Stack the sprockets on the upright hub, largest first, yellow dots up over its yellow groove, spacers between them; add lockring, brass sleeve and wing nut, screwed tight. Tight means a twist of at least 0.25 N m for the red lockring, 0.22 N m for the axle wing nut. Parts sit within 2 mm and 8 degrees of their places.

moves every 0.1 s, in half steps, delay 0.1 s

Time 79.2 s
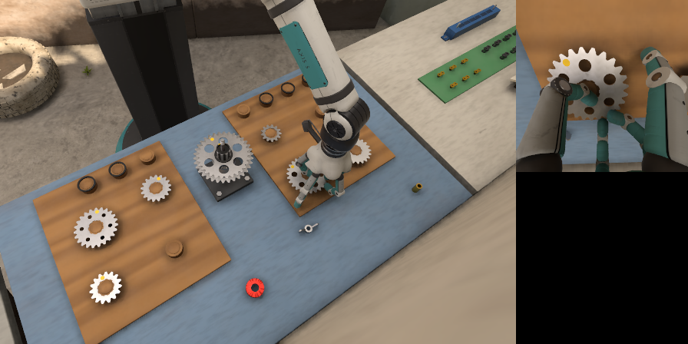C562 R547691346502600497591497458027t500477633i589471645m509513628r486522634l411471645e484565400

Rm501502500
Rt500495501i502499499m502504501r498503500l498500499
Rt500493500i509497495m505507502r497503499l491497495
Ri513496493m506507503r498502499l485495491
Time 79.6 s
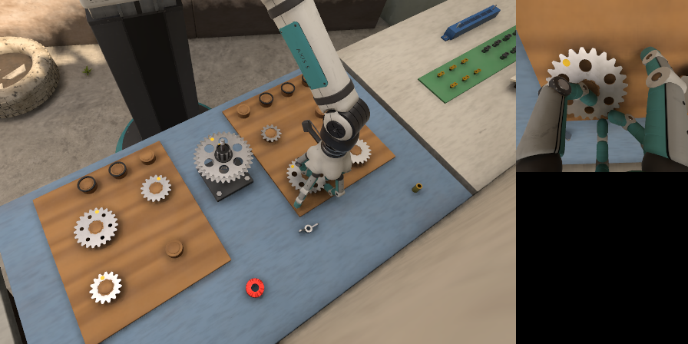C562 R547691346502600497591497458031t500475633i589471645m510515628r484523634l411471645e484565400

Rt500495500i513496492m505506503r499500499l484495490
Ri514495490r500499500l486495490
Rt500499500i511496491l491497493
Ri507497494m501502501l494498495
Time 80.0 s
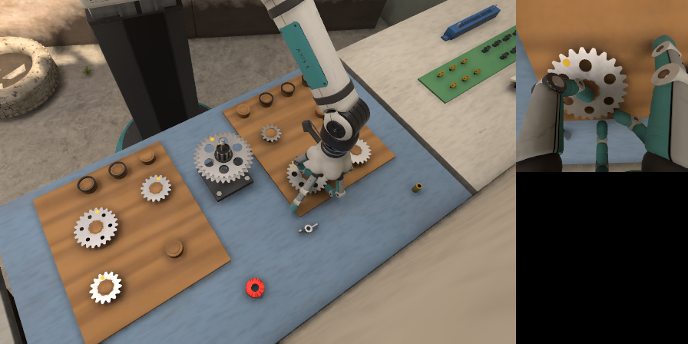C562 R547691346502600497591497458043t500468632i604467636m516522631r483524633l394465635e484565400

R497494501t500501501i504498496
R497488501
R497480501t500502500i502500499l499500499
R497474503501498498500t500502500
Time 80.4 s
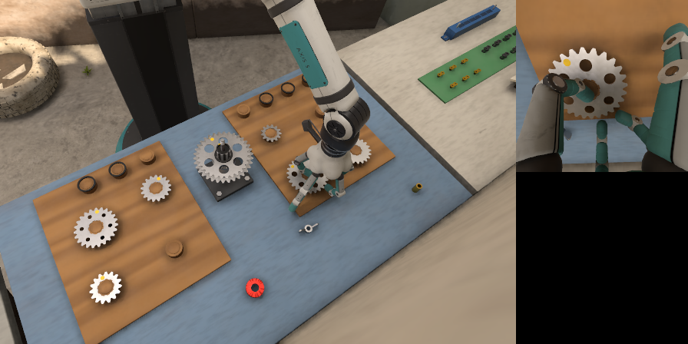C562 R547690346502600497591497458044t500469633i612463630m517523632r483524633l388463630e484565401

R490476505500486500500
R483482507502472501500t500501500
R480486510502466501500
R479486512501464503500
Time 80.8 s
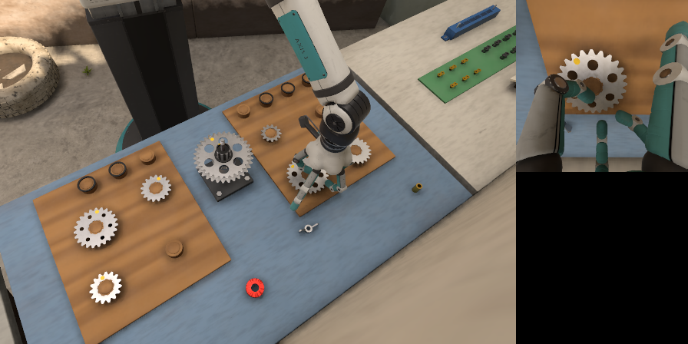C562 R545686347502600498595497468042t500471633i613464629m517524632r483524633l387463629e483560401

R480486510501464503500
R480486510501466503500
R480486510502466501500
R480488510502468501500
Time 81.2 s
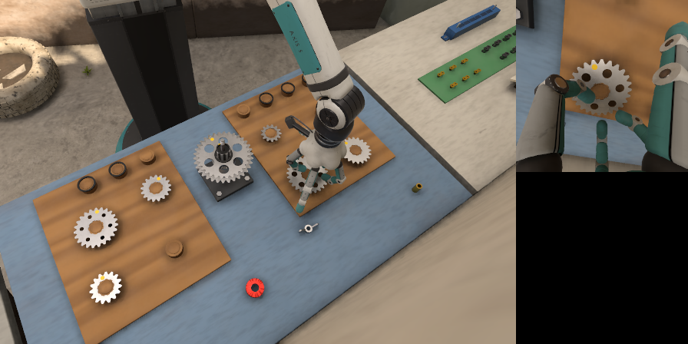C562 R541684349501600499600499493042t500471633i613464629m517524632r483524633l387463629e481555401

R487492508501480503500
hold
R497498501500498500500
hold
